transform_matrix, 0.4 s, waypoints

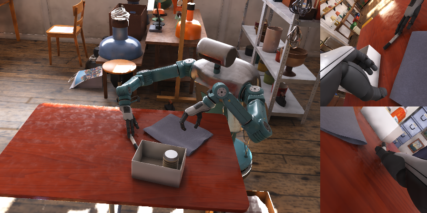R 766 -135 719, 14 13 -98, 49 85 18, 29, tips 55 104 74, 27 143 97, 4 153 102. L 655 197 884, 8 -3 -100, -90 42 -9, 45, tips 15 -17 124, 21 -77 125, 4 -77 125. Camera 1559 921 1684, -59 -61 -52, -74 67 5
right matrix: -0.860 0.492 0.135 0.766 0.508 0.852 0.130 -0.135 -0.051 0.180 -0.982 0.719; gripper: 0.029; thumb: 0.055 0.104 0.074; index: 0.027 0.143 0.097; middle: 0.004 0.153 0.102
left matrix: -0.424 -0.902 0.081 0.655 -0.906 0.423 -0.031 0.197 -0.006 -0.086 -0.996 0.884; gripper: 0.045; thumb: 0.015 -0.017 0.124; index: 0.021 -0.077 0.125; middle: 0.004 -0.077 0.125

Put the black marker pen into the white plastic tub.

right matrix: -0.857 0.498 0.129 0.763 0.512 0.850 0.121 -0.141 -0.050 0.170 -0.984 0.751; gripper: 0.028; thumb: 0.056 0.103 0.074; index: 0.025 0.142 0.098; middle: 0.006 0.153 0.103
left matrix: -0.424 -0.902 0.080 0.656 -0.906 0.423 -0.031 0.195 -0.006 -0.086 -0.996 0.883; thumb: 0.015 -0.017 0.125; index: 0.021 -0.076 0.125; middle: 0.004 -0.076 0.125
